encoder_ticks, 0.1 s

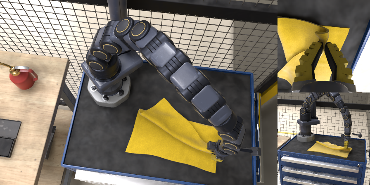R joints -38 19 21 20 -33 14 -12, 434 137 67, 0 1 -100, 64 -77 0, 0. Camera 390 -151 954, -30 22 -93, 60 80 0
1614,2260,2285,2272,1675,2210,1906,0

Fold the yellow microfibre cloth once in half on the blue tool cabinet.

1610,2273,2299,2261,1693,2210,1856,0
